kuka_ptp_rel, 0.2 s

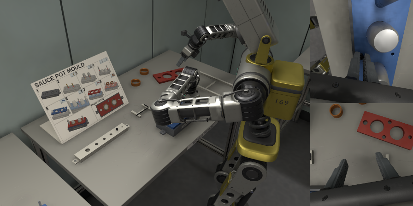R joints 62 74 -58 131 -118 87 66, 419 -302 185, 46 -10 -88, -22 -98 0, 60. L joints 73 10 -90 109 -107 92 153, 310 -35 72, 0 0 -100, 81 -58 0, 9. Torso joints 470. Base. Camera 76 1055 944, 28 -75 -60, -94 -35 1

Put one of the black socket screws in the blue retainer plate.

R: PTP_REL {A1 -0.01, A2 -0.02, A3 -0.01, A4 -0.05, A5 -0.01, A6 -0.02, A7 -0.03}
L: PTP_REL {A1 0.74, A2 -0.07, A3 -1.22, A4 -0.33, A5 0.47, A6 -1.26, A7 -11.88}
L: GRIP(0.0)
